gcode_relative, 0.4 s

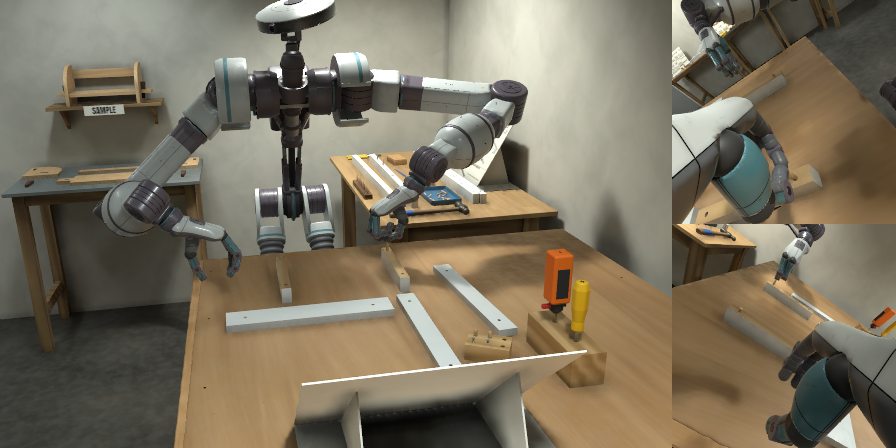R 590 -269 874, 0 14 -99, 1 99 14, 50, tips 22 22 153, 30 93 155, 6 93 154. L 457 214 862, 3 -1 -100, -12 99 -1, 0, tips 24 -50 133, 28 -65 135, 9 -54 91. Base. Camera 2153 -198 1496, -94 15 -31, 16 99 -3

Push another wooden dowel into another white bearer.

T1 G91 G1 X0.0 Y0.0 Z0.0 A0.0 B0.0 C0.0 S50.0
T2 G91 G1 X0.0 Y0.8 Z-11.8 A0.0 B0.0 C0.0 S0.5
T2 M100 (thumb) 1.9 -10.7 -7.3
T2 M100 (index) 1.6 8.8 -7.8
T2 M100 (middle) 0.1 -0.1 -3.2
